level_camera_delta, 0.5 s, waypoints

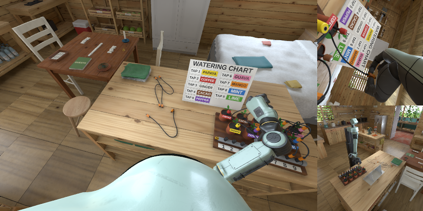R 534 503 414, 77 20 61, -59 -15 79, 0, tips 20 41 129, 27 67 130, 8 54 76, -13 52 67. Base. Camera 1575, 0 79 61, 100 0 0

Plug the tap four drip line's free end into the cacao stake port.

R500523505497499497500t504512494i500488494m500499501r500500500 B500500500
